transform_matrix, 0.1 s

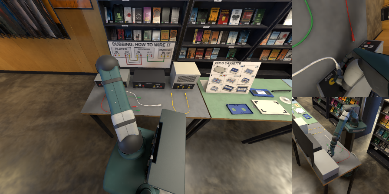R 404 -518 35, -29 -62 -73, 86 16 -48, 2, tips 18 34 107, 19 56 108, 6 45 63. Base. Head -75 52. Camera -39 101 750, 17 -60 -78, -96 -27 0
matrix: -0.414 0.864 -0.286 0.404 0.768 0.164 -0.619 -0.518 -0.488 -0.476 -0.732 0.035; gripper: 0.002; thumb: 0.018 0.034 0.107; index: 0.019 0.056 0.108; middle: 0.006 0.045 0.063
base: 0.000 0.000 0.000
head: -1.302 0.899

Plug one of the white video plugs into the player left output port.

matrix: -0.418 0.865 -0.277 0.406 0.756 0.163 -0.634 -0.522 -0.503 -0.474 -0.722 0.036; gripper: 0.000; thumb: 0.018 0.041 0.103; index: 0.021 0.046 0.101
head: -1.299 0.899
